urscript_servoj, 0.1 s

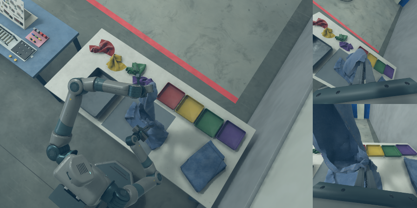R joints 33 17 -57 120 -10 -99 65, 626 -70 1095, 79 -8 -61, -14 -99 -6, 5. L joints 122 16 -94 82 90 -84 111, 729 21 1527, 55 -3 -84, 58 -71 40, 6. Torso joints 942. Base. Camera 205 -327 2976, 30 16 -94, 59 -80 5
servoj([0.5706, 0.2961, -0.9981, 2.1023, -0.1754, -1.7353, 1.1341]) # right
rq_move(245) # right
servoj([2.1328, 0.2721, -1.6444, 1.4303, 1.5738, -1.4615, 1.9358]) # left
rq_move(243) # left
set_torso([0.942])
set_base([0.000, 0.000, 0.0000])

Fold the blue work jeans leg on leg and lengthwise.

servoj([0.6081, 0.2730, -0.9092, 2.1180, -0.0175, -1.8491, 1.0926]) # right
rq_move(241) # right
servoj([2.0726, 0.3370, -1.6872, 1.4967, 1.5404, -1.4353, 1.9547]) # left
rq_move(246) # left
set_base([0.000, 0.000, -0.0002])
